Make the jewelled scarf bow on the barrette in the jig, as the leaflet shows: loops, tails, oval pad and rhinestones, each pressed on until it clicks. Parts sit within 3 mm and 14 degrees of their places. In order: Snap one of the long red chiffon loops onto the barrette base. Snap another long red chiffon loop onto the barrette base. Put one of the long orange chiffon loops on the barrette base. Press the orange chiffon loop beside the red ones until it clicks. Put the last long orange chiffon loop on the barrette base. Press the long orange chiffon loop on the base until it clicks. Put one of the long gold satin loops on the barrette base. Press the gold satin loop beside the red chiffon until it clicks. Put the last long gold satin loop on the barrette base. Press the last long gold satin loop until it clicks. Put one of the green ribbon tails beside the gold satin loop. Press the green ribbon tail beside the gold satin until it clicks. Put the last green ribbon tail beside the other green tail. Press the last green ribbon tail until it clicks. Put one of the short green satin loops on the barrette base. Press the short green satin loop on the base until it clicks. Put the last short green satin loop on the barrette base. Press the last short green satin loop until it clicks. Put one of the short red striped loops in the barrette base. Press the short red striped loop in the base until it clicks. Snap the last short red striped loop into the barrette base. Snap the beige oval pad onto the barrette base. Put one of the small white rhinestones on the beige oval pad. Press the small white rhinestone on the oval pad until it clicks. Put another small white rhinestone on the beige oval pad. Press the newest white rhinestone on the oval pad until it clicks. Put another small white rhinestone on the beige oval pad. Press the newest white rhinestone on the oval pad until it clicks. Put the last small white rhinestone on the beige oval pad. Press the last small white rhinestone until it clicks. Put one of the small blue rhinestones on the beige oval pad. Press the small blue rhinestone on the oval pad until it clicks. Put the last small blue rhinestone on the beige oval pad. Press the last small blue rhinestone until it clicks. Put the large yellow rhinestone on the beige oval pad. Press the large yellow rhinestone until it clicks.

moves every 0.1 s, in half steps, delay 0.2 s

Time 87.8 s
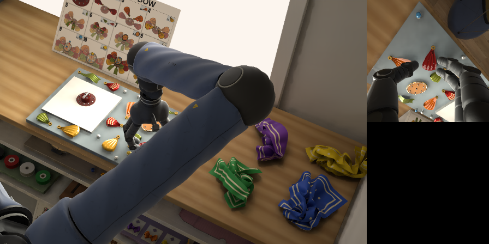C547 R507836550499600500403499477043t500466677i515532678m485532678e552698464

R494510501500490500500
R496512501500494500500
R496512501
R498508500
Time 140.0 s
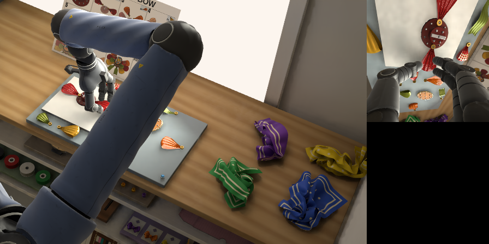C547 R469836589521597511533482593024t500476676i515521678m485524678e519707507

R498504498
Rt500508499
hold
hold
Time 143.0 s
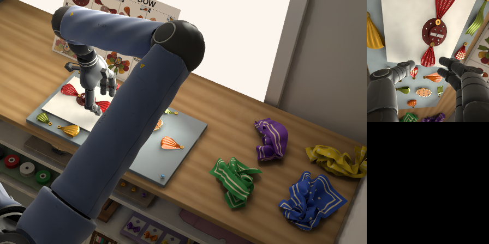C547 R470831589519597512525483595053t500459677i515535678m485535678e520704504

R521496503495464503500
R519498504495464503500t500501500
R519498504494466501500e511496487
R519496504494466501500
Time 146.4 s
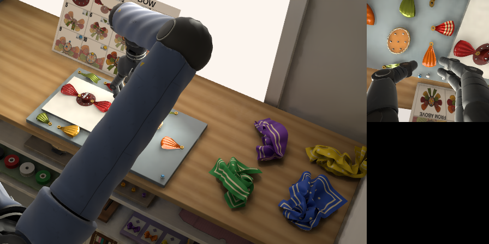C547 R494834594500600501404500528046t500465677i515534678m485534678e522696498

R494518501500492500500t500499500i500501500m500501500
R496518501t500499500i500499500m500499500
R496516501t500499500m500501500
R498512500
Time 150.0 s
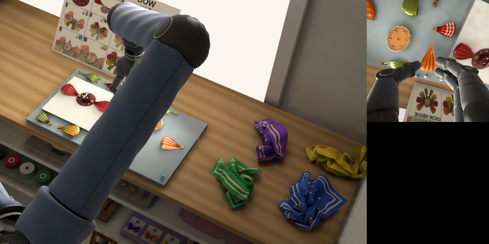C547 R493834594500600501403500523033t500472676i515526678m485528678e521696498

R479480505500532498500
R475482510501536496500
R474488510500536492500e478506519
R470492511500536490500
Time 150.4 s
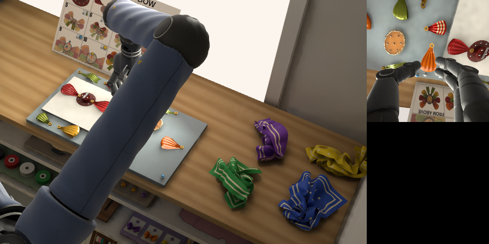C547 R490831595501600501409500541033t500472676i515526678m485528678e520696499

R470494511502534489500
R472496510502534489500
R470494511500534490500e462508531
R470494513500536490500
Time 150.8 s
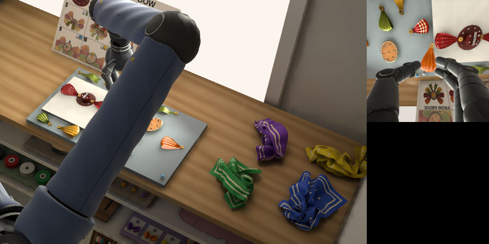C547 R484830598508600500423506564033t500472676i515526678m485528678e514697504

R470494513500534490500
R470496511500534490500
R470494511501534487500e452512531
R470496511501534487500
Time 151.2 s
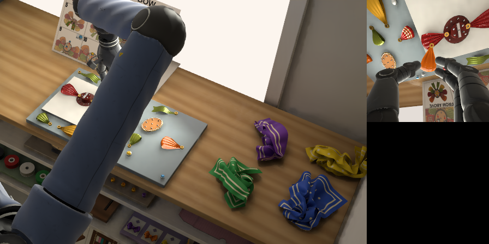C547 R479829600515599497443511582033t500472676i515526678m485528678e505699511

R470498511500534490500
R475512508500526492500
R480524502501516494500
R488522501e487518515
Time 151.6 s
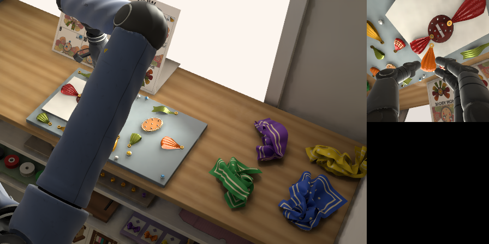C547 R472829603521598493466514593033t500472676i515526678m485528678e496703517

R493516497500502500500
hold
R499502496
hold
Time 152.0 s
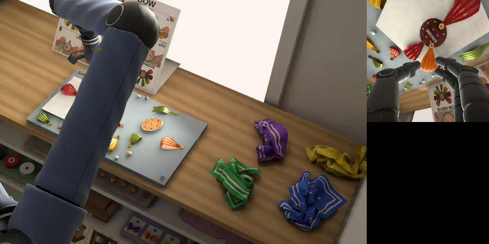C547 R471834603523597492472515595033t500472676i515526678m485528678e494705519

hold
hold
R499496496
R501496494
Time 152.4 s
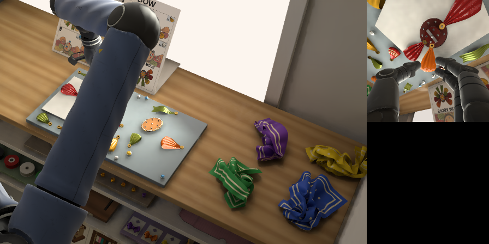C547 R471834603522597492471514595033t500472676i515526678m485528678e495705519

hold
R501496496
hold
hold
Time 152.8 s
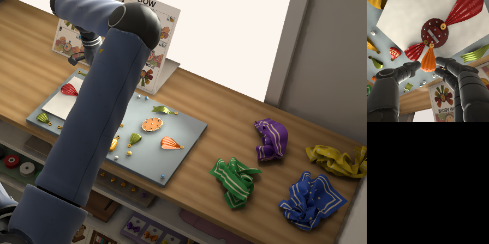C547 R471834602522597492471514595033t500472676i515526678m485528678e495705519

hold
hold
R500498498
R502498498
Ri500493498m500491497
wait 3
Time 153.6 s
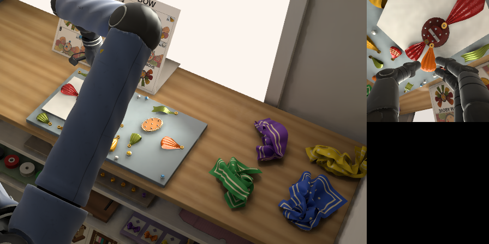C547 R471834602522597492471514595033t500472676i515526677m485528678e496705519

R498498500
R500500500
R500502498
hold
R500500498
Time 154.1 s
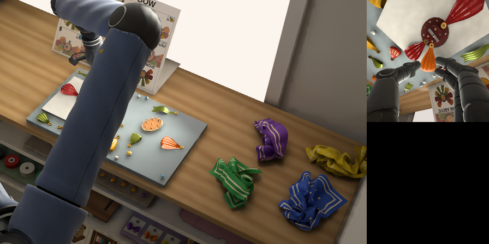C547 R471834603522597492471514595033t500472676i515526677m485528678e496705519

R500500500
hold
R498498498
hold
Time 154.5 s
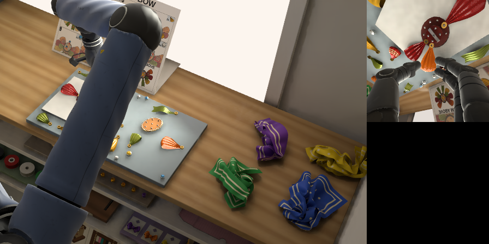C547 R471835603522597492471514595032t500472676i515526677m485528678e496706519

hold
R500498498
hold
hold
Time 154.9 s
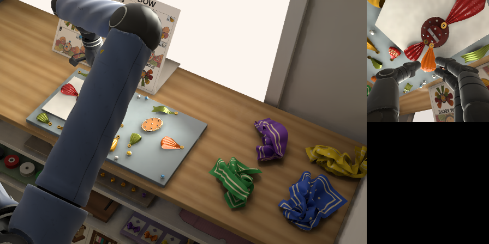C547 R471835603522597492471514595032t500472676i515526677m485527678e496706519

hold
R500500500
Rt500506498i500495499m500496500
hold
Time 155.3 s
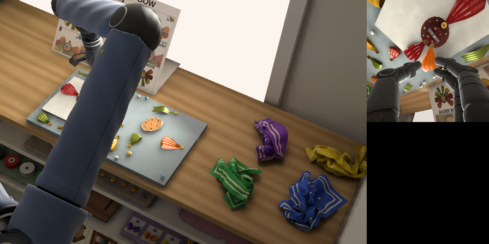C547 R471835603522597492471514595023t500477675i515523677m485522676e496706519

hold
Rt500503500i500498500m500498500
Rt500499500i500500499m500500499
Rt500498500i500502499m500502499
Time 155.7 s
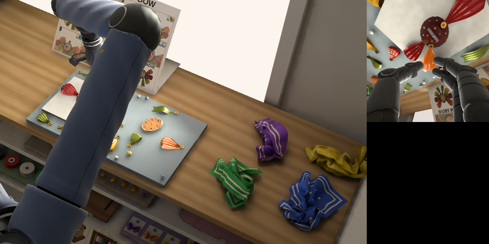C547 R471835603522597492471514595022t500478675i515523677m485522677e496706519

Rt500497500i500503500m500503500
Rt500496500i500505501m500505501
R498498498t500492500i500508501m500508501
Rt500491501i500507501m500508501
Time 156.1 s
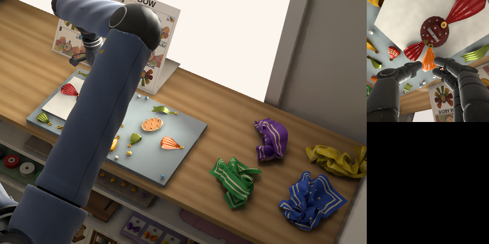C547 R472835603522597492471514595027t500475675i515524676m485523676e496706519

Rm500506501
Ri500503501m500504501
hold
hold
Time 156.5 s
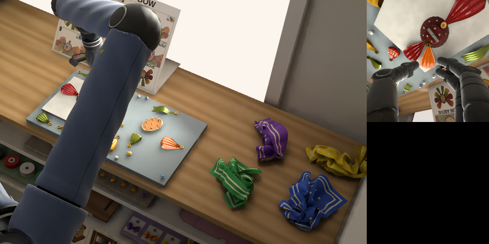C547 R471835603522597492471514595044t500466676i515532678m485533678e496706519

Ri500501500
R500496498
hold
R498496498
R498496498
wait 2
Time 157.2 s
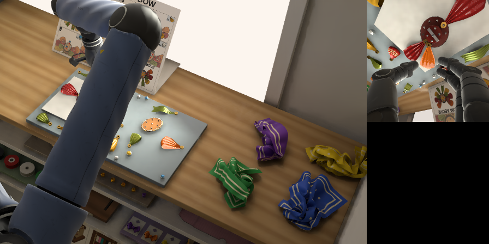C547 R471835603522597492471514595045t500466676i515533678m485533678e496706519

hold
R500492498t500497500i500502500m500503500
R502488498500500502500
R508488498504494509500i500502500
R516492500506490519500
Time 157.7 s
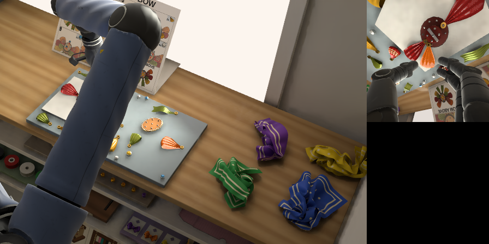C547 R471834603522597492471514595048t500464676i515534678m485535678e496705519

R523494501508488525500e582506463
R521496502508488525500
R515504501506490519500
R510514500505492515500
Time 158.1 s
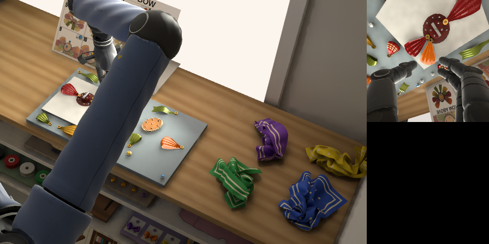C547 R475833604507600498462505592050t500463676i515535678m485536678e511706512

R504516501
R502514502
R498510500
R498506498
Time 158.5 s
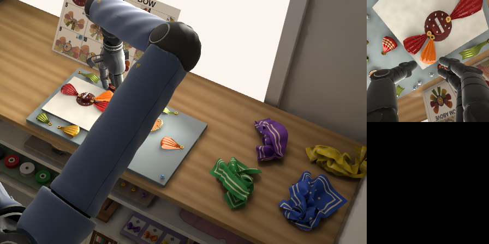C547 R477836604501600500459500591050t500463676i515535678m485536678e518709510

R496502499500498500500
R494500501500496500500
R491498504500492500500
R489498507500488500500m500500501
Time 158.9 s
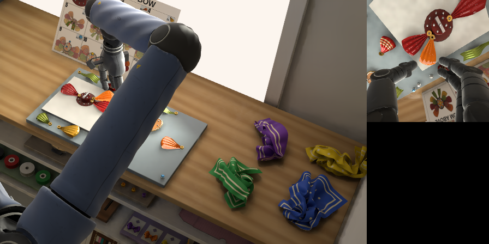C547 R476837604501600500457500590050t500463676i515535678m485535677e518710510

R491498506500486500500
R492496508500484500500
R492496508502482500500
R491498506502482500500
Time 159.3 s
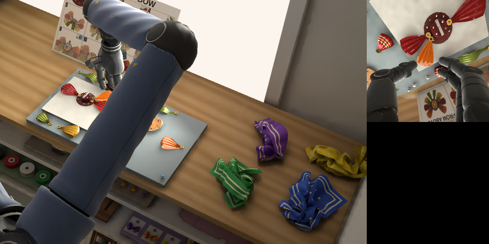C547 R475837606500600500448500586050t500463676i515535678m485535678e515709511

R492498502500482500500
R490498500500484500500
R489498496e490496502
R488498492
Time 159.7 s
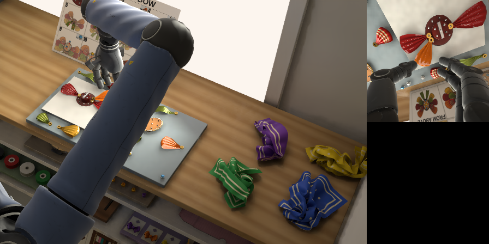C547 R473837607500600501437500578050t500463676i515535678m485535678e513708512

R490498492500500500500
R492498492t500501501
R492498493
hold
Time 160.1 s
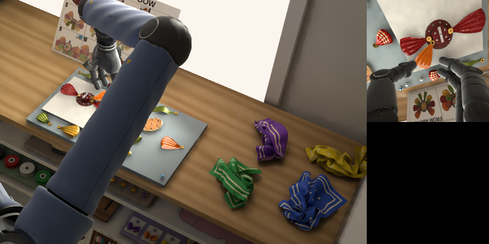C547 R472837606500600501437500577051t500461676i515535678m485535678e512707511

Rt500503500
hold
hold
R496498499t500504499
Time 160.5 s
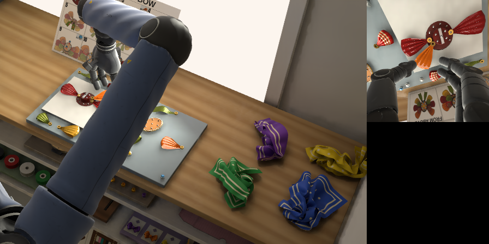C547 R471837605501600501436500577051t500461677i515535678m485535678e512707511

R498496500
R500492500
R500488500t500504499
R500484500
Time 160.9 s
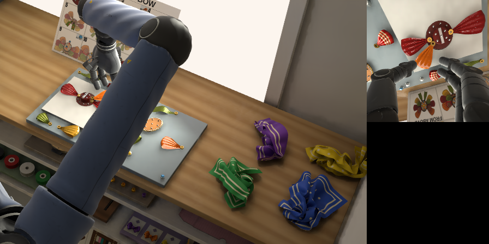C547 R472836606500600501436500577050t500463677i515535678m485535678e512707511

R502482500t500500501
R500484500t500498501
R498486500t500498500
hold
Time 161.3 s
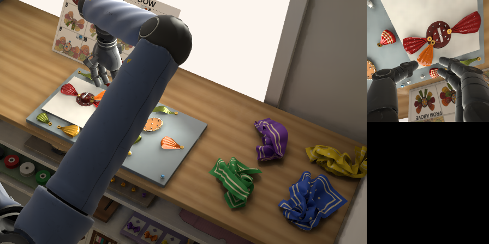C547 R472833606500600501437499577048t500464677i515535678m485535678e512705510

hold
R500498498
hold
hold
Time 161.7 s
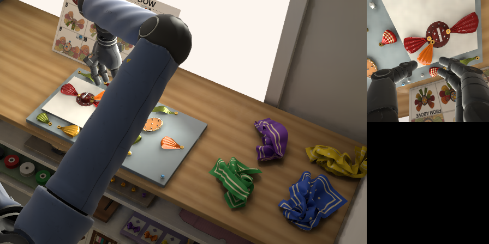C547 R472833606500600501437499577049t500463676i515535678m485535678e512705510

hold
R497496495501502496500
R497496488500506492500
R496494482501510487500
R497490478502512483500
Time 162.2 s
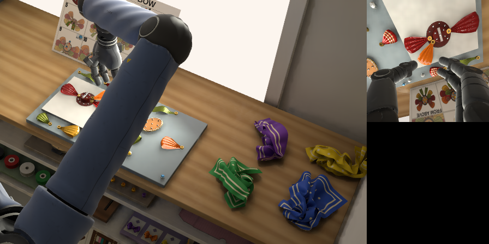C547 R472832605502600501438500578049t500463676i515535678m485535678e511704510

R497490476503512479500
R496490474503514479500e459476509
R497492476502514479500
R499490476502514479500
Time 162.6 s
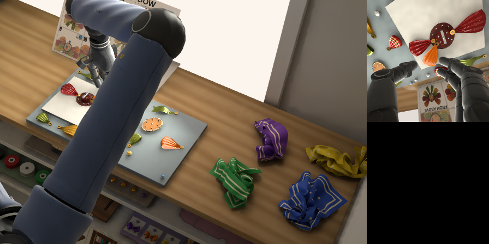C547 R472831601515599502445506583049t500463676i515535678m485535678e505699510

R497496476502514481500
R493498479502512483500
R491504486500506490500
R492508492499502494500
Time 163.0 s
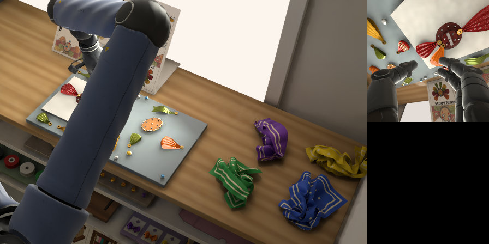C547 R472830596529596502456512589049t500463676i515535678m485535678e497696512

R495508495
R495504497
R498500498
hold
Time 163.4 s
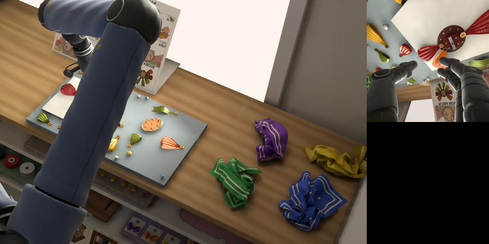C547 R471832594533595501458514590049t500463676i515535678m485535678e495697514

hold
R498500498
R498502498
R498504500
R500504500
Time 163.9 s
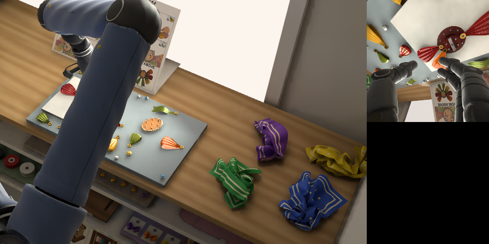C547 R471832594533595501458514590049t500463676i515535678m485535678e495697514

R500504498
hold
R500504498
R500502498500500500500
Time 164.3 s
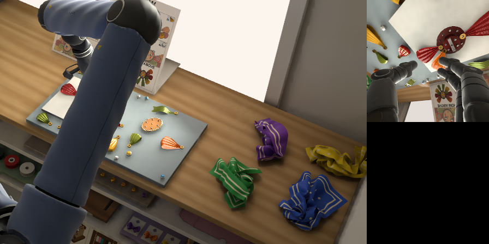C547 R471833595532595501458513590049t500463676i515535677m485535678e495698514

Ri500502501
hold
Ri500503502
hold
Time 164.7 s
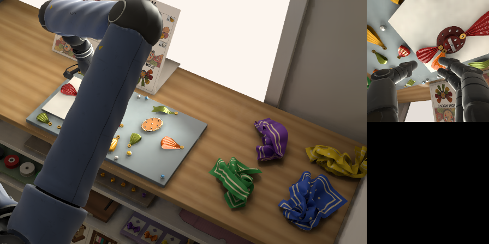C547 R471833595532595502458513590049t500463676i515534678m485535678e496698514

hold
hold
Ri500504501
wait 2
Ri500504501
R500502500
R500502502i500505501
R502500502
R502500502
R500502502
hold
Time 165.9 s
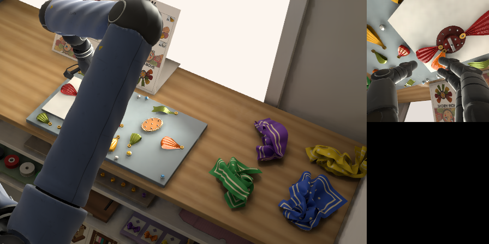C547 R471833595532595502457513590049t500463676i515535678m485535678e496698514

R500502500i500506501
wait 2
Ri500506501
Ri500506502
Ri500506502
Ri500506502
